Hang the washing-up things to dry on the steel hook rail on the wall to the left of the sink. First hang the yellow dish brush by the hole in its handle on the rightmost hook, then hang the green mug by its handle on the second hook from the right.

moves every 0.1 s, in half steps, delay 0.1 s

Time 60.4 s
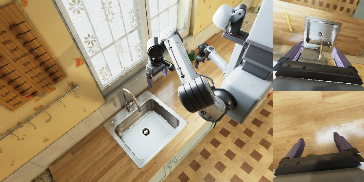C551 R613810561500600500424500436094e646757477 L504669405500600500424500435094e532608334

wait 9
Re497496508
hold
R501500502500500500460e494492511
R503496500500502500460e495492512 L494504500503500500500
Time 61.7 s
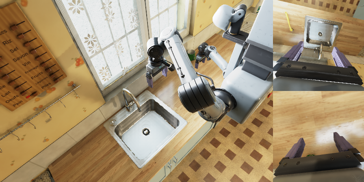C551 R613809562500600500424500435094e645756479 L504669405500600500424500435094e532608334

R504488505500502500460e497494508 L489512499507502502500e493510482
R509480508500504500500e504494507 L479526500511504504500e491520468
R512472511500506500460e510496515 L470536502517506504500e475536456
R519464516498506501470e499504496 L466550506521508503500e453556445
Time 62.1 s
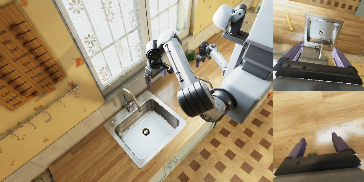C551 R614807562500600500422500437076e645755481 L502672405499600504423502437094e531611330

R520456517498508501500e511508491 L464560513527508503500
R521458516500508500500e540484540 L470566523530510504500
R525458520502508499500 L478568532530512501500
R535454525503512500500 L488570542531512500500
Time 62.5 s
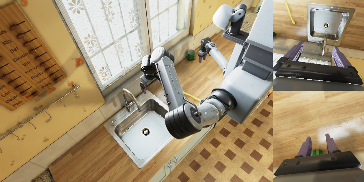C551 R618799566500600499419499441046e648754483 L494687408498597526418513445094e515630316

R543454529503514500500 L498572547531512500500
R541464533502512499500 L506574553531512497500e439616481
R537474531499510498500 L513574558531512497500e444620487
R532478528500508500500e511480528 L522572560531510497500
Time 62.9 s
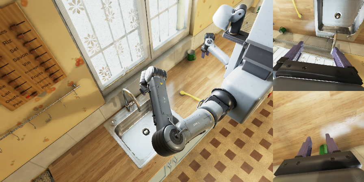C551 R627790573500600500414500448046e653749492 L493703420504587548414527457094e503655312

R529480525500506500500 L532570562532510494500
R521486519500506500500 L539570561530508492500
R513492512 L544568560529506494500
R507498505 L549566560528504492500e487626519
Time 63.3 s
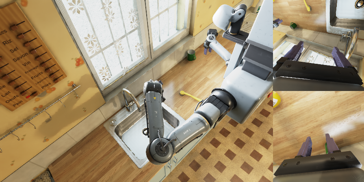C551 R632786578500600500412500453046e654746496 L501719433511573567413540471094e497679313

R504498502 L554564559525502492500e494632526
L559562560523498493500
R500500500 L561564553519496492500
L562562547516494491500
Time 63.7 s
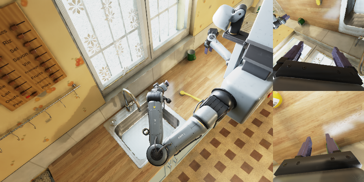C551 R633786578500600500412500453046e654746496 L512732445515561578415548479094e496701317

L562564544513492491468
L564566537508490491500
L566568533503490492500
L567568529498488491500
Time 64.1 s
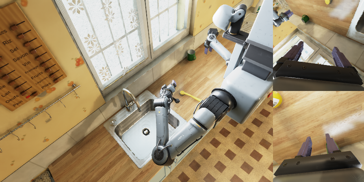C551 R633786578500600500412500453046e654746496 L528747456514551585420557479083e506729325

L571570524493488492500
L574570518491488492500
L573570514488490492500
L574572510484490493500
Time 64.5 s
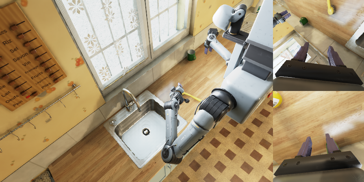C551 R633786578500600500412500453046e654746496 L544763461510555583426560469062e519746331

L578570504479490494500
L582568501476492494500
L582566498476492494500
L583564492474494494500
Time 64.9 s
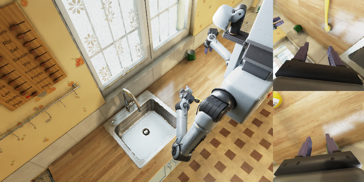C551 R633786578500600500412500453046e654746496 L559777462508565575431558457062e530754336

L585562485469496495500
L585558482468494496500
L585554480468494496500
L583548477466496497500
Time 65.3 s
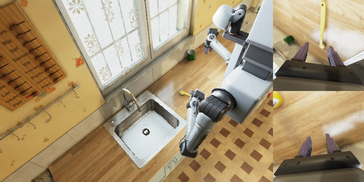C551 R633786578500600500412500453046e654746496 L578791459508580559435549442062e542761344

L582544472465496499500
L576538469463496500500
L570532468463494500500
L564524467464492502500
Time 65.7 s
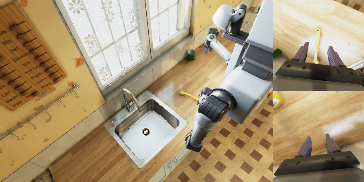C551 R633786578500600500412500453046e654746496 L596801454507593536438532428062e554765354

L555518469464492504500
L545514472468492506500
L537510476474492507500
L524506482480494504500
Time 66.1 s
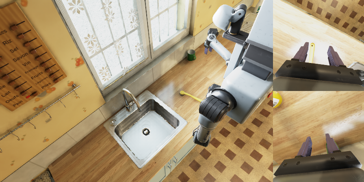C551 R633786578500600500412500453046e654746496 L609805446502600509443508418062e568767363

L515502490487496503500
L508502493493498501500
hold
hold
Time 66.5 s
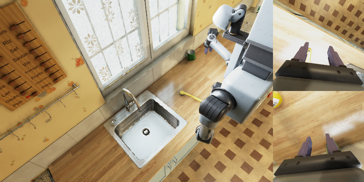C551 R633786578500600500412500453046e654746496 L612806444500600500445500416062e571766365

hold
hold
B507500501
B521500502
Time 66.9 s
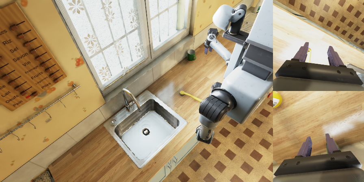C551 R633786578500600500412500453046e654746496 L612806444500600500445500416062e571766365

B536500504
L494498508 B547500505
B550500505
B545500505
